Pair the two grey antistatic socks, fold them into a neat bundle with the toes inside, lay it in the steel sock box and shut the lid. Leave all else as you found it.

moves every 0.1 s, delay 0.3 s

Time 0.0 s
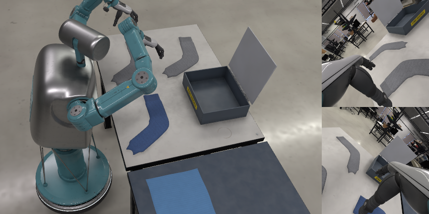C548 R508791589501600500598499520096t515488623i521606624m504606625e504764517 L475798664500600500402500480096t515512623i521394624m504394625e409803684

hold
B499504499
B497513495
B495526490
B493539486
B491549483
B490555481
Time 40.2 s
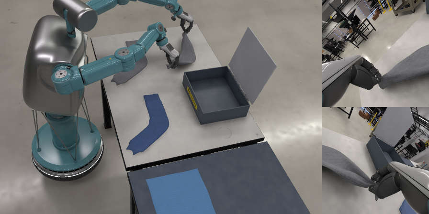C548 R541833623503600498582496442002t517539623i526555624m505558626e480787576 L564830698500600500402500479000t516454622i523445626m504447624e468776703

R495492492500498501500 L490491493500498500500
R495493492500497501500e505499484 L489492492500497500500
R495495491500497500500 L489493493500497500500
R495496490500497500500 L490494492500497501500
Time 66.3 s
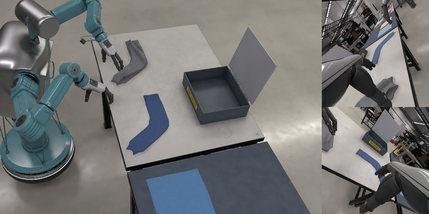C548 R452810530501600500600499504093t515493624i522601625m504601625e393784468 L462820604513599495424513563096t515512623i522394624m504394626e424783694

L507503474532492492500e482458499
L514508478531487495500e485466499
L517504480533487493500e503511500
Re502499498 L512501477531487493500e484465499
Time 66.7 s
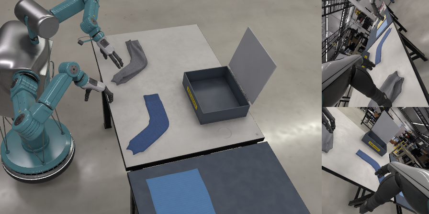C548 R451809530502600500600499504093t515493624i522601625m504601625e393783468 L461819607528596507431515570096t515512623i522394624m504394626e423779694

Re500495498 L507499474527484498500e483461499
Re498491497 Le481457499
Re499493497 Le482459499
Re500494497 Le482459499
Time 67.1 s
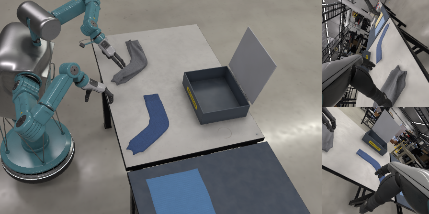C548 R452810530501600500600499504093t515493624i522601625m504601625e393785468 L465820610537592514434515574096t515512623i522394624m504394626e424782694

Re500494497 Le482459499
Re500494497 Le482459499
Re500494497 Le482459499
Re500494497 Le482459499
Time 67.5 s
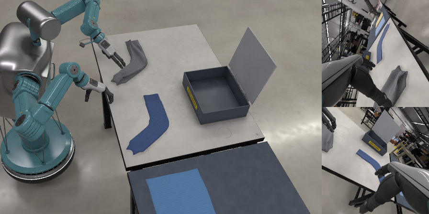C548 R452809530501600500600499504093t515493624i522601625m504601625e393784468 L465820610537592514434515573096t515512623i522394624m504394626e424782694

Re500494497 Le482459499
Re500494497
Re500494497
L500500500500500500500
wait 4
B499500497
B496499488
B492497472
B488495456
B484494444
B481494436
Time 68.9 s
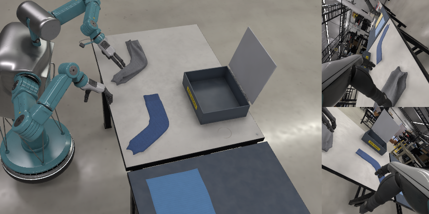C548 R450810528501600500600499502093t515493624i522601625m504601625e391784467 L465820608537592513435515574096t515512623i522394624m504394626e425782693

B480494433
B481494434
B483495439
B486496449
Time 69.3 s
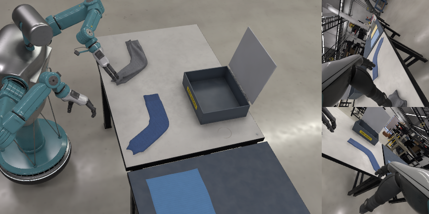C548 R431810507501600500599499486093t515493624i522601625m504601625e363784457 L458820584539592507448515584096t515512623i522394624m504394626e433782674

B489497462
B494498478
hold
hold
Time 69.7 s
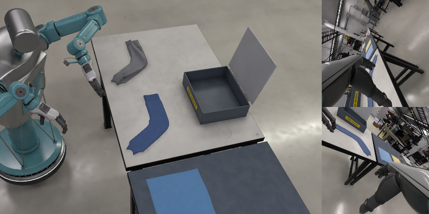C548 R406809488501600500595499468093t515493624i522601625m504601625e329784451 L446820558539592500464515592096t515512623i522394624m504394626e438782651

hold
hold
hold
hold
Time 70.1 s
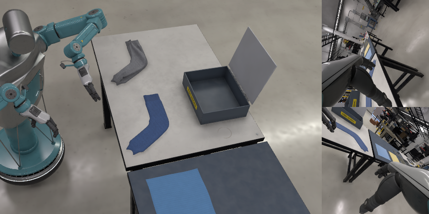C548 R400810485501600499594499465093t515493624i522601625m504601625e322784451 L444820553539592499468515593096t515512623i522394624m504394626e439782647

L503501505501498500500
L506501510501496499500
L507500513502494498500
L508500515503492498500
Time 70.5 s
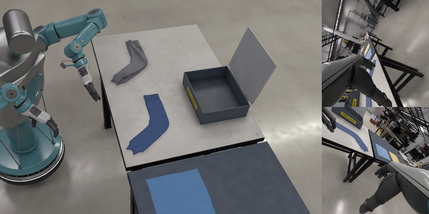C548 R400809485501600499594499465093t515493624i522601625m504601625e322784451 L444820553539592499468515593096t515512623i522394624m504394626e439782647

L509502517503491498500
L510503519503490498500
L512504521504489498500
L512504522504489498500
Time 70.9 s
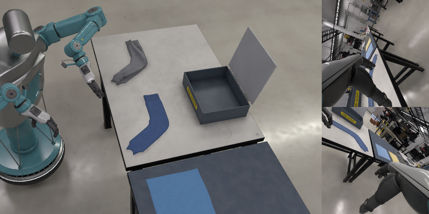C548 R400809485501600499594499465093t515493624i522601625m504601625e322784451 L447820559541591505459513590096t515512623i522394624m504394626e438780649

L513505524504489498500
L513505525504488497500e499501508
L514506525505487497500e500502505
L514507525505487498500e499502505
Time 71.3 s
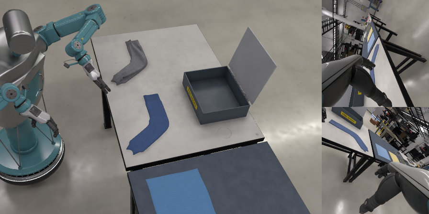C548 R400810485501600499594499465093t515493624i522601625m504601625e322784451 L452822569542589516446510583096t515512623i522394624m504394626e437779652

L514508526504488498500e499503507
L514509526504489497500
L514509526504493498500
L513510526503496499500
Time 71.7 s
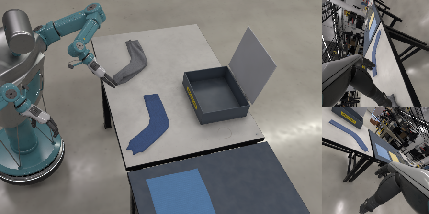C548 R400810485501600499594499465093t515493624i522601625m504601625e322784451 L457825580541586530432507573096t515512623i522394624m504394626e436779655

L513510525502498499500
L512511523502498499500
L511511520502498499500
L510512518502498500500e497511514
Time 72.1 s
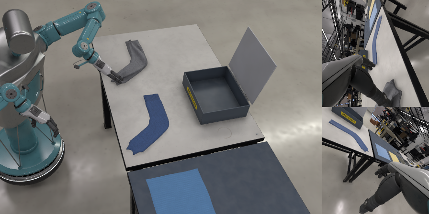C548 R400809485501600499594499465093t515493624i522601625m504601625e322784451 L463828592540584537425506566096t515512623i522394624m504394626e435781661

L508511515502499500500
L506508512501499499500
L503504507
hold
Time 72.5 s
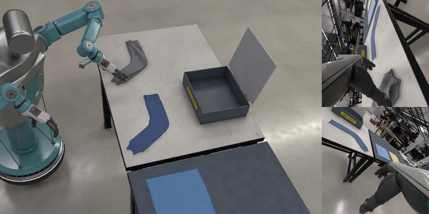C548 R400810485501600499594499465093t515493624i522601625m504601625e322784451 L468833600539582541424505564096t515512623i522394624m504394626e433785669

hold
hold
Re497494501 L501503500e498493499
L501506501e498492498
L501508501e499495499
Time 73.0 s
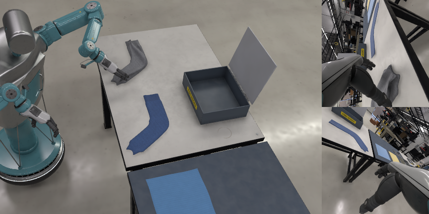C548 R400809485501600499594499465093t515493624i522601625m504601625e322784451 L469835603540582541423505564096t515512623i522394624m504394626e432787671

L502511501e500500499
Re500501500 L504511501
L503511502500500500500e501504500
L503513502e501501500
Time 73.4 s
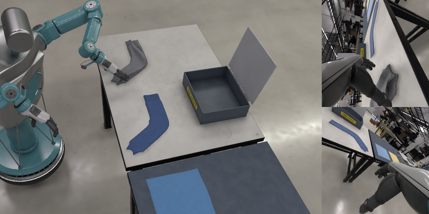C548 R400809485501600499594499465093t515493624i522601625m504601625e321783451 L469837603540582541423505564096t515512623i522394624m504394626e432785671

L503509501e500497499
L501509502e500499499
L502506501e499497499
Re500500500 Le500498499
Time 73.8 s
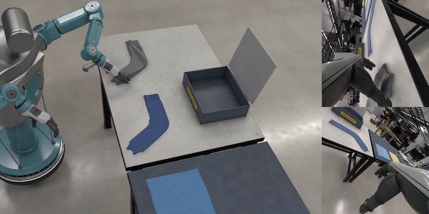C548 R400809485501600499594499465093t515493624i522601625m504601625e321783451 L471842604540582542423505564096t515512623i522394624m504394626e432786671

hold
L501503500
Lt502500500
Lt502499501
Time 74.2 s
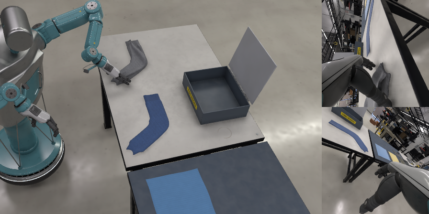C548 R400809485501600499594498465093t515493624i522601625m504601625e321781451 L471844604540582541423505564096t515512623i522394624m504394626e432785670

Lt501499501i500503501
Lt501496502m500503500
Lt501494502i500506501m500505500
Lt501493502
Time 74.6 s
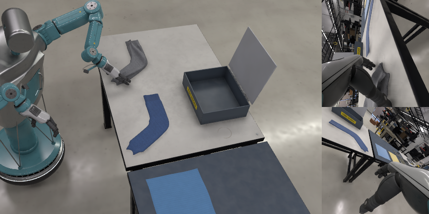C548 R400809485501600499594499465093t515493624i522601625m504601625e321783451 L471844604540582542423505564096t514513623i521395624m504394626e432785670

Li500507501m500505500
Lm500505500
Lt502493501i500507501
Li500506500m500505500
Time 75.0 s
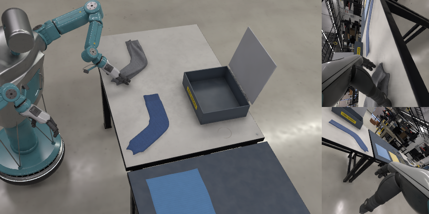C548 R400809485501600499594499465093t515493624i522601625m504601625e321783451 L471844604540582542423505564096t514511623i521398625m504398625e432785670

L500501501t502488501m500505500
L500501501499500500500t502488501i501505500m500505500
Lt502486501i501506501m500505500
L501501500499500499500i500507501m500505500
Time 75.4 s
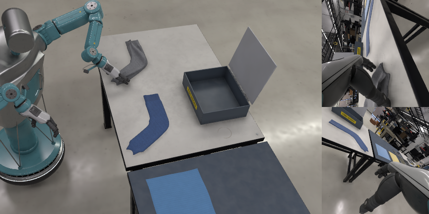C548 R400809485501600499594499465093t515493624i522601625m504601625e321783451 L471844604540582542423505564090t513508624i521403625m504403625e432785670

L500502500t503487500i500511500m500509500
Li500510500m500505500
L500502500t503488500i500511500m500505500
Lt503495500i501505500m500505500
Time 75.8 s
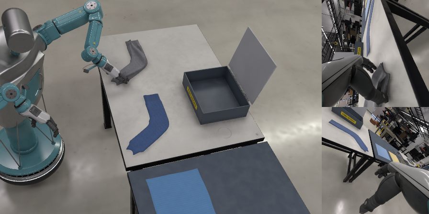C548 R400809485501600499594499465093t515493624i522601625m504601625e321783451 L471844604540582541423506564075t512499624i521408626m504410625e432785671

L500502500499500499500t503491501i501509500
Lt503495501i501504500m500505500
L500503500t503490500i500509500m500505500
Lt503489500i500505500m500505500
